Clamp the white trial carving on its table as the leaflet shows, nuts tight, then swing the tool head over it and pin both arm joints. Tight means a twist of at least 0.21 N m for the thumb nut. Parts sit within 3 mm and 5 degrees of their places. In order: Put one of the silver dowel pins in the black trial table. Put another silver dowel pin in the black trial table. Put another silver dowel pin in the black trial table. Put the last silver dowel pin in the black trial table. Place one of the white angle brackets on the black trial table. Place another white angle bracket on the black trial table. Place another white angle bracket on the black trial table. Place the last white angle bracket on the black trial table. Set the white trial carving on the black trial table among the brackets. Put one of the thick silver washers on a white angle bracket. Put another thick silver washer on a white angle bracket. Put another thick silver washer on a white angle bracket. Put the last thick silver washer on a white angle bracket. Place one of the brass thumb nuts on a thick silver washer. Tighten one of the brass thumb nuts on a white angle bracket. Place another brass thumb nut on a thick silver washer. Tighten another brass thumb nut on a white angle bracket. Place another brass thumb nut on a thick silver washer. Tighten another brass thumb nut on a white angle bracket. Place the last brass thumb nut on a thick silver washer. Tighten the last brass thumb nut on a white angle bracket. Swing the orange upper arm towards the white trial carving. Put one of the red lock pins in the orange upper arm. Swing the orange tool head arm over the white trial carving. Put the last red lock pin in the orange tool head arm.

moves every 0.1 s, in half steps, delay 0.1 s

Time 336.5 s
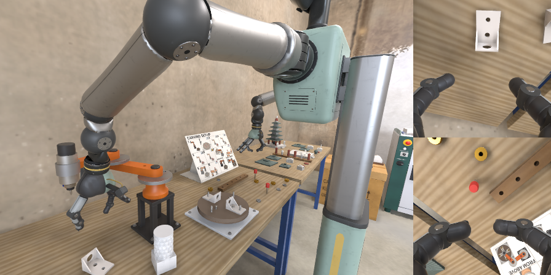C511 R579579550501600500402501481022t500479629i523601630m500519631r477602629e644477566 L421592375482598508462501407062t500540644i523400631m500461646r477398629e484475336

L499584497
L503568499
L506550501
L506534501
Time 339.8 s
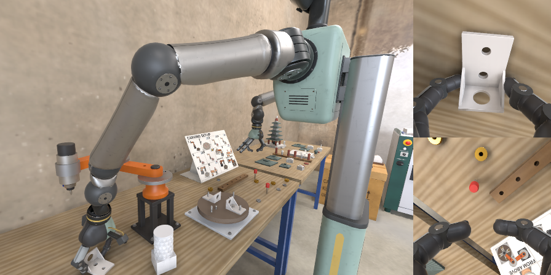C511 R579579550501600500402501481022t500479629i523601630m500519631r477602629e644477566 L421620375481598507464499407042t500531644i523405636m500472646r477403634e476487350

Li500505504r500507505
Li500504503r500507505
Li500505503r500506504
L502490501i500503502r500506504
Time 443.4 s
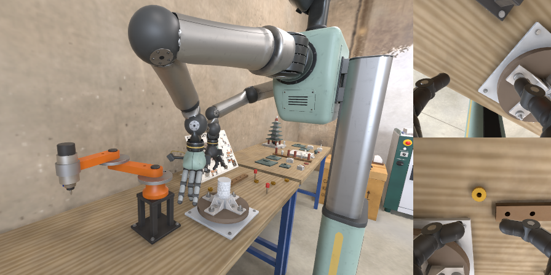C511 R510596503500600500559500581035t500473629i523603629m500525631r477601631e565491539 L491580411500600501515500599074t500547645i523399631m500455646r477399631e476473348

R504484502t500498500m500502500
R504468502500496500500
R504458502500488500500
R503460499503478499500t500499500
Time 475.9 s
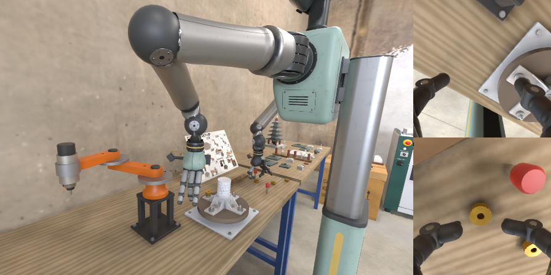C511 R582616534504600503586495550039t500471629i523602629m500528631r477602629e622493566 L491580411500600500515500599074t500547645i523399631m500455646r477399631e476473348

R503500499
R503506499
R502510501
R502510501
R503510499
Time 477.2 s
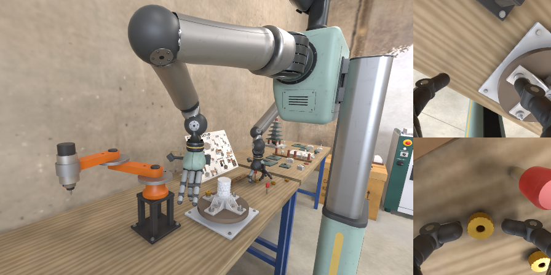C511 R582623534504600503586495550039t500471629i523602629m500528631r477602629e622498564 L491580411500600500515500599074t500547645i523399631m500455646r477399631e476473348

R501502498
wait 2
Rt500501500m500498500
Rt500505500m500495500
Rt500508500m500492500
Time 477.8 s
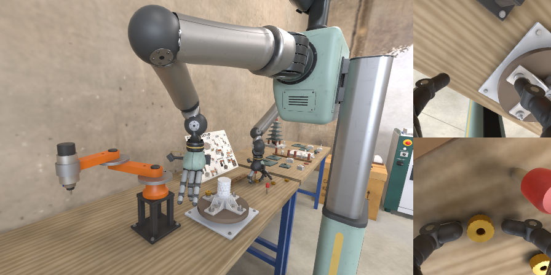C511 R582624534504600503586495550037t500471629i523602629m500526631r477602629e623499564 L491580411500600500515500599074t500547645i523399631m500455646r477399631e476473348

Rt500511500m500490500
Rt500510500m500494500
Rt500508500m500494500
Rt500496499m500497498
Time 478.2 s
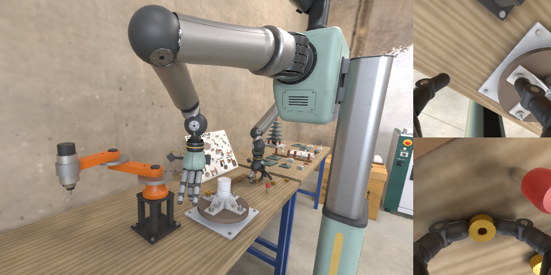C511 R582624534504600503586495550022t500480630i523602629m500520632r477602629e623499564 L491580411500600500515500599074t500547645i523399631m500455646r477399631e476473348

Rt500497497i500497502m500493496r500496504
Ri500494505r500494505
Rt500502498i500494505m500493498r500494505
Rt500504499i500494505m500495499r500494505
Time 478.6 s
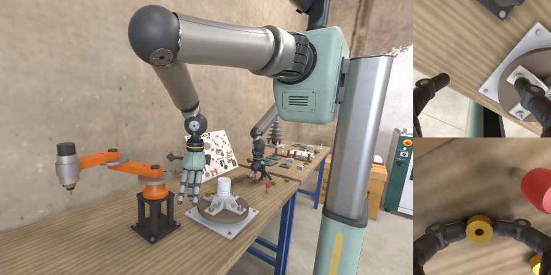C511 R582624534504600502586495550023t500476628i523598633m500516630r477598634e623499564 L491580411500600500515500599074t500547645i523399631m500455646r477399631e476473348

Ri500494505r500494505
Rt500505499i500493505r500493505
Rt500504499m500495498r500496502
R503486499i500498502r500499501
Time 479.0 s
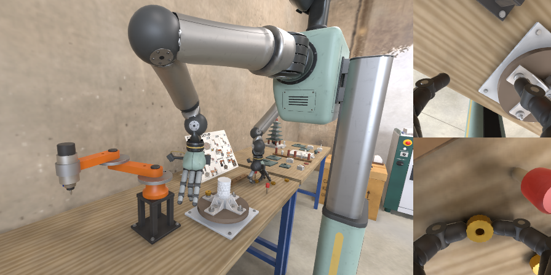C511 R582623534504600503586495550022t500477629i523591639m500517631r477591638e623499564 L491580411500600500515500599074t500547645i523399631m500455646r477399631e476473348

R501468498500502500500i500497502r500497502
R495448488500510500500i500497502r500495503
R485432473500518500500i500498501r500499501
R469436449500524500500
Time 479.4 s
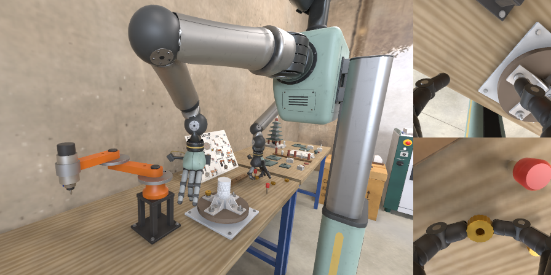C511 R580612530504600502591495541022t500477629i523588640m500517631r477586642e624495566 L492579411500600500515500599074t500547645i523399631m500455646r477399631e476473348

R454450426500528500500i500499501
R445462413500530500500i500497501
R441468408501530498500i500498501e397516475
R442472406501530498500i500501499e393516466
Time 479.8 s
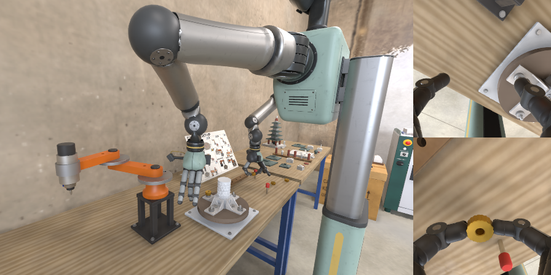C511 R567604512505600501598495521022t500477629i523586642m500517631r477590640e607497562 L491580411500600500515500599074t500547645i523399631m500455646r477399631e476473348

R442472406500530500500i500498501e399516460
R447474409498528499500e394498455
R446474411500528500500e388480450
R444472414500530500500e391472440
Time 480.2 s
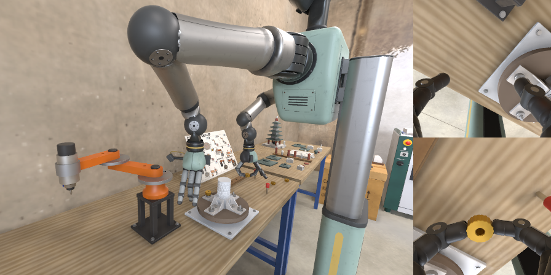C511 R556599494505600500600495502022t500477629i523584642m500517631r477590640e584497553 L491579411500600500515500599074t500547645i523399631m500455646r477399631e476473348

R445472413500530500500e397468434
R445474413500530500500e410474432
R445476413500530500500e416472424
R451486418500530500500e431482426
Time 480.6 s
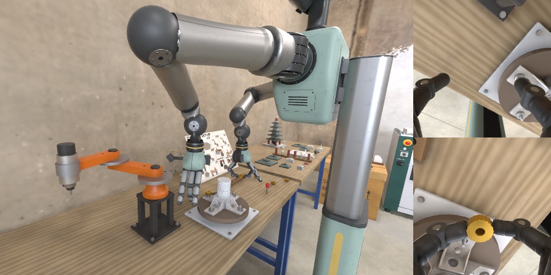C511 R543594475505600499598495479022t500477629i523584642m500517631r477590640e563491537 L491580411500600500515500599074t500547645i523399631m500455646r477399631e476473348

R459502425499528502500e452504434
R473524446499524502500
R484542471499516502500
R495542488499510502500
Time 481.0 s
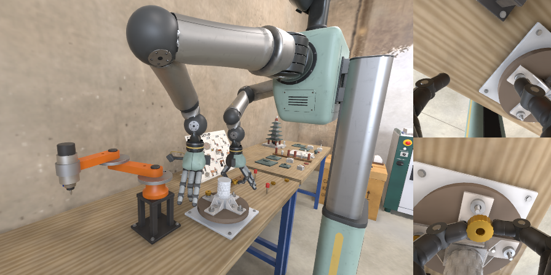C511 R536600463505600498592495462022t500477629i523584642m500517631r477590640e556495526 L491580411500600500515500599074t500547645i523399631m500455646r477399631e476473348

R501532498
R502518501
hold
hold
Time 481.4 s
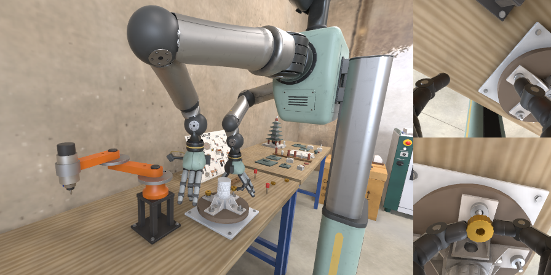C511 R536603463504600498592495461022t500477629i523584642m500517631r477590640e556498525 L491580411500600500515500599074t500547645i523399631m500455646r477399631e476473348

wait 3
R504498500
hold
hold
R504498502
R504500502
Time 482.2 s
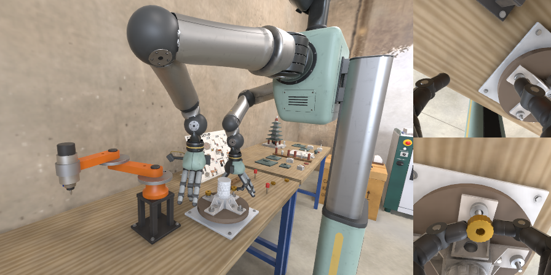C511 R536603463504600498592495461022t500477629i523584642m500517631r477590640e557498525 L491580411500600500515500599074t500547645i523399631m500455646r477399631e476473348

R501504503
R501508503
R502510501
R503510499500500500500
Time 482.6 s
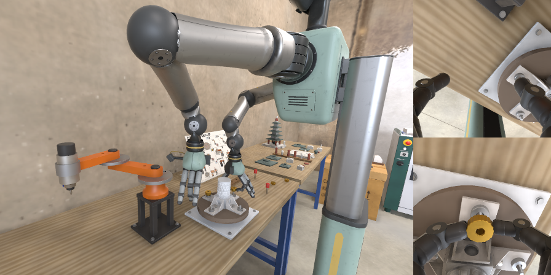C511 R536605463504600498592495461022t500477629i523584642m500517631r477590640e557499525 L491580411500600500515500599074t500547645i523399631m500455646r477399631e476473348

R503510499
R502508501
R502506501
R502504501
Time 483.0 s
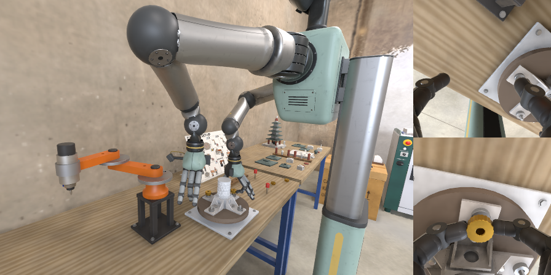C511 R536607463504600498592495461022t500477629i523584642m500517631r477590640e557500524 L491580411500600500515500599074t500547645i523399631m500455646r477399631e476473348

hold
Ri500498500m500493497
hold
Rt500502499i500499500m500494497
Rt500501500i500501500m500498499r500501500
Rt500499500i500502500m500500501
Rm500501500
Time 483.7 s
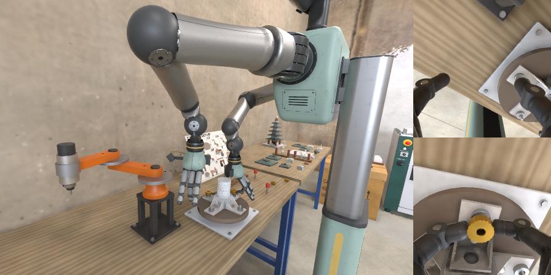C511 R536607463504600498592495461022t500477629i523583643m500518631r477590640e557500524 L491580411500600500515500599074t500547645i523399631m500455646r477399631e476473348

Rt500499500
Rt500498500m500501500
Rt500497500m500502500
Rt500494500i500504497m500507499r500502499
Rt500491502i500511493m500512499r500507495
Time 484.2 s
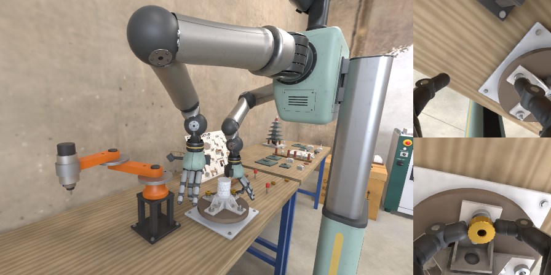C511 R535607464504600498592495461029t500474629i523584642m500521631r477591639e557500524 L491580411500600500515500599074t500547645i523399631m500455646r477399631e476473348

Rt500489503i500513492m500512500r500509493
Rt500488508i500513491m500512505r500506495
Rt500488511i500509493m500511509
Rt500488513i500506495m500511513r500504497
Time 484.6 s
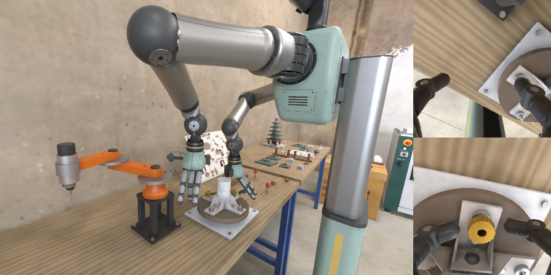C511 R536607464504600498592495461056t500462635i523598633m500536635r477596635e557500524 L491580411500600500515500599074t500547645i523399631m500455646r477399631e476473348

Rt500488510
Rt500488505i500502498m500510507
Rm500508503r500504496
Rt500496500i500501499r500504496
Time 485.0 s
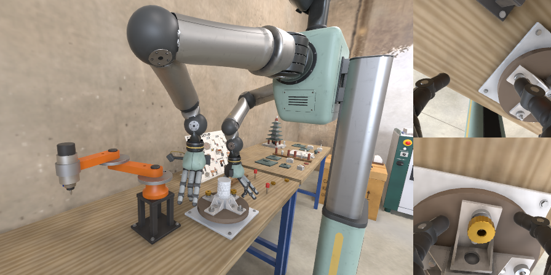C511 R536607463504600498592495461079t500449645i523602630m500546646r477598633e557500524 L491580411500600500515500599074t500547645i523399631m500455646r477399631e476473348

Rt500500499
Rt500501500r500502498
hold
R504498497
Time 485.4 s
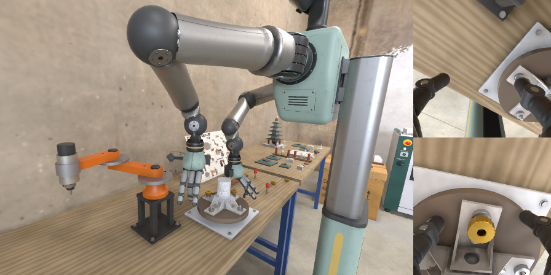C511 R536607464504600498592495461085t500447645i523603629m500550646r477597634e557500524 L491580411500600500515500599074t500547645i523399631m500455646r477399631e476473348

R517488482503500504500r500505495
R531476465504500509500r500506495
R537478475502500508500
R537490504
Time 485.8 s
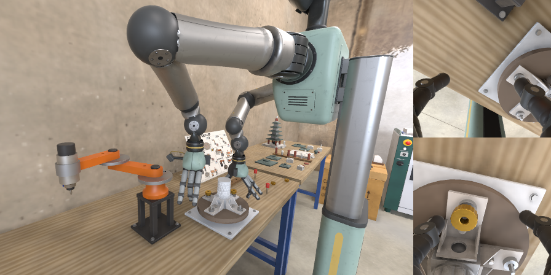C511 R541604459500600500592500461085t500447645i523603629m500550646r477601631e556500523 L491580411500600501515500599074t500547645i523399631m500455646r477399631e476473348

R535498524
R536500527500500500500
R539500517t500503500
R540498502t500505500
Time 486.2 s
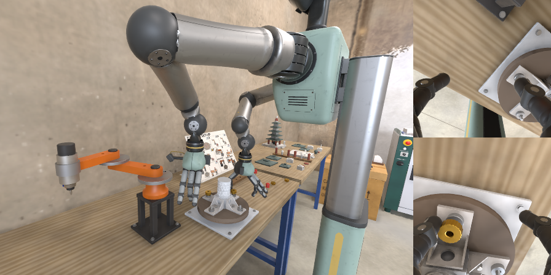C511 R547604463500600500592500461089t500444645i523603629m500550646r477602629e559500528 L491580411500600500515500599074t500547645i523399631m500455646r477399631e476473348

R536498485
R525500471t500506500
R509500459
R490498451
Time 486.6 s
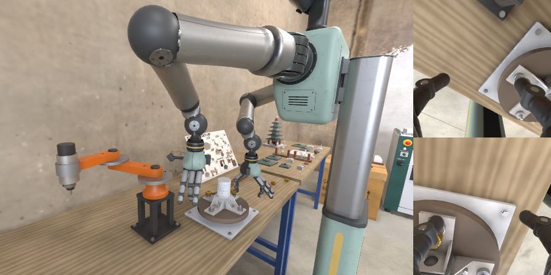C511 R552604459500600500592500460083t500450645i523603629m500550646r477602629e559502525 L492579411500600500515500599074t500547645i523399631m500455646r477399631e476473348

R473498458
R463498475t500497500
R465500497t500495500
R472500517t500495500
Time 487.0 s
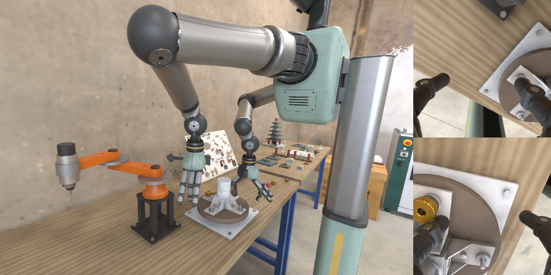C511 R546604453500600500592500461082t500451645i523603629m500550646r477603629e555503519 L491580410500600501515499599074t500547645i523399631m500455646r477399631e476473348

R485500531t500496500
R499500543t500495500
R514500549e515486536
R530500541
